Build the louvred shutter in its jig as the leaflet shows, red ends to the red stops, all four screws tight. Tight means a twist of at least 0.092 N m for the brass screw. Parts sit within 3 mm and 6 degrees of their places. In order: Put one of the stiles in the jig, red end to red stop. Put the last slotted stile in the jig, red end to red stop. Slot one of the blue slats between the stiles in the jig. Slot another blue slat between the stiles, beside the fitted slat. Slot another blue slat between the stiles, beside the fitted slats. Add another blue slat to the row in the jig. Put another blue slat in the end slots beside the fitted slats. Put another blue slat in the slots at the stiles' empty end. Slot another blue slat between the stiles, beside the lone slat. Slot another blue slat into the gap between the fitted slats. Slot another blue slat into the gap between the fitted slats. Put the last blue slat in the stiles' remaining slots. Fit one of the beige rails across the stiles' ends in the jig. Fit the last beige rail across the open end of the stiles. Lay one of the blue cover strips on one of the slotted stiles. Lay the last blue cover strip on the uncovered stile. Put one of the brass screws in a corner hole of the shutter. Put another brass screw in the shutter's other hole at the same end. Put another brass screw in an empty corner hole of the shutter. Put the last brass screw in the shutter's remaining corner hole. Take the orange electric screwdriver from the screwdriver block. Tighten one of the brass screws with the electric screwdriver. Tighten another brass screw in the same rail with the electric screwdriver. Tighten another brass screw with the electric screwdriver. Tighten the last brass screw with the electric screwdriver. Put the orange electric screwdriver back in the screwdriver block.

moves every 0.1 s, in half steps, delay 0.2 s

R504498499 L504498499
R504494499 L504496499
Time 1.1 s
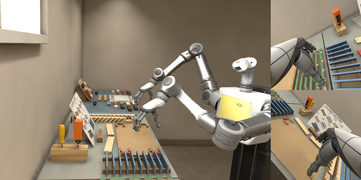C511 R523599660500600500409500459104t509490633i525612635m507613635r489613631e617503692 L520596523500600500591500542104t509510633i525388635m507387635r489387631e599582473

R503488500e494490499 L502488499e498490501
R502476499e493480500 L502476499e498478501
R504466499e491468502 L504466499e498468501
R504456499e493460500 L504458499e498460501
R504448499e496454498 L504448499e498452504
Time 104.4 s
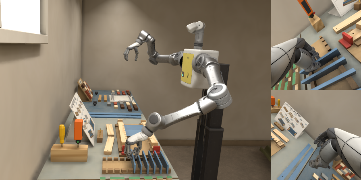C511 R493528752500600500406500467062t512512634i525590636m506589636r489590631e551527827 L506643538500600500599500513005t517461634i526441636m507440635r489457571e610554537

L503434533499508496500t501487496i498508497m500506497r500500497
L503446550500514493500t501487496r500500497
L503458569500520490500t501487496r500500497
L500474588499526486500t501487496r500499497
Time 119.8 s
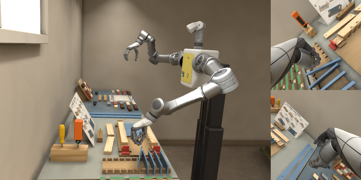C511 R493528752500600500406499467062t512512634i525590636m506589636r489590631e551527827 L513628550510599497599489492000t518453633i526444635m506444633r489456564e610534532

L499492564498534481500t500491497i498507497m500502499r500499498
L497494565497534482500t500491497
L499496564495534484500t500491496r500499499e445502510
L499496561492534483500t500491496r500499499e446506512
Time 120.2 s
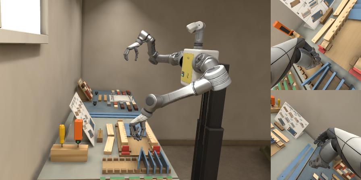C511 R493528752500600500406499467062t512512634i525590636m506589636r489590631e551527827 L514627560520598492593478472000t518453633i526444635m506445633r489455561e603532533

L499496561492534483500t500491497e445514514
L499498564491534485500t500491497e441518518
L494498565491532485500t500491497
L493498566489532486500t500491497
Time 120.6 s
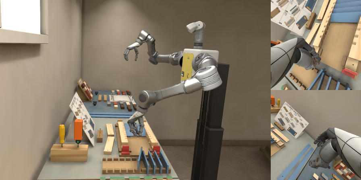C511 R493528752500600500406500467062t512512634i525590636m506589636r489590631e551527827 L513626572528594481581466452000t518453633i526444635m506445633r489453560e593534535

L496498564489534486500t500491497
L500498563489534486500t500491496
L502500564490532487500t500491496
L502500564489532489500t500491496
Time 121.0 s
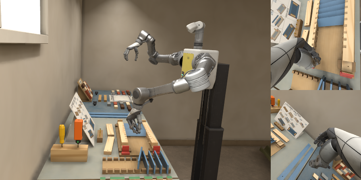C511 R493528752500600500406500467062t512512634i525590636m506589636r489590631e551527827 L512626586531588465561453436000t518452633i526444635m506445633r489453560e578538541

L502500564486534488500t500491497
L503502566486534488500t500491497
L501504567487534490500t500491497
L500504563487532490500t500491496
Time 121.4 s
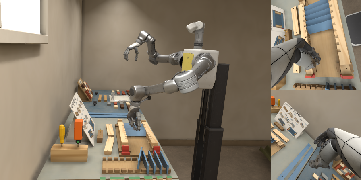C511 R493528752500600500406499467062t512512634i525590636m506589636r489590631e551527827 L512627599528582450541443429000t518452633i526444635m506445633r489453560e566542548

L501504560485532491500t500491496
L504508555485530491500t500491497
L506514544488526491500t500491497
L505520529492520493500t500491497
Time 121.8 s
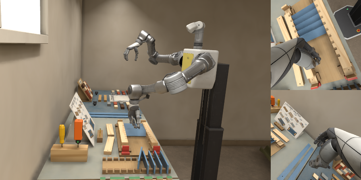C511 R493528752500600500406500467062t512512634i525590636m506589636r489590631e551527827 L511627609522575438522434428000t518452633i526444635m506445633r489453560e557545555

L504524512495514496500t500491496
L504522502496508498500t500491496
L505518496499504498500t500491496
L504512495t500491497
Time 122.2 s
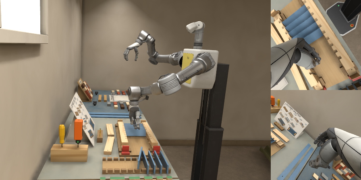C511 R493528752500600499406499467062t512512634i525590636m506589636r489590631e551527828 L512632614516570431510429430000t518452633i526444635m506445633r489453560e550549563

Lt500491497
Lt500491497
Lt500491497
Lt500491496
